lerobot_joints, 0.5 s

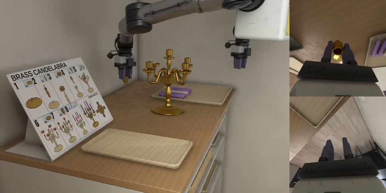R joints 75 69 -107 136 62 -73 77, 315 -290 1049, 0 0 -100, -8 -100 0, 28. L joints 76 18 -101 51 89 -70 34, 663 173 1003, 0 0 -100, -1 -100 0, 29. Torso joints 524. Base. Camera -547 1145 1321, 71 -65 -26, -67 -74 1
{"right_j1.pos": 74.9, "right_j2.pos": 69.1, "right_j3.pos": -107.4, "right_j4.pos": 136.2, "right_j5.pos": 62.5, "right_j6.pos": -72.8, "right_j7.pos": 76.8, "right_grip.pos": 30, "left_j1.pos": 76.2, "left_j2.pos": 18.0, "left_j3.pos": -101.2, "left_j4.pos": 51.2, "left_j5.pos": 89.1, "left_j6.pos": -69.7, "left_j7.pos": 34.1, "left_grip.pos": 31, "t1.pos": 524.2, "forward.pos": 0.0, "left.pos": 0.0, "turn_left.pos": 0.0}

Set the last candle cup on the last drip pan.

{"right_j1.pos": 75.1, "right_j2.pos": 69.2, "right_j3.pos": -107.3, "right_j4.pos": 136.3, "right_j5.pos": 62.6, "right_j6.pos": -72.9, "right_j7.pos": 76.7, "right_grip.pos": 30, "left_j1.pos": 84.3, "left_j2.pos": 18.6, "left_j3.pos": -100.1, "left_j4.pos": 63.8, "left_j5.pos": 90.4, "left_j6.pos": -76.7, "left_j7.pos": 93.3, "left_grip.pos": 0, "t1.pos": 522.8, "forward.pos": 0.0, "left.pos": 0.1, "turn_left.pos": 0.0}
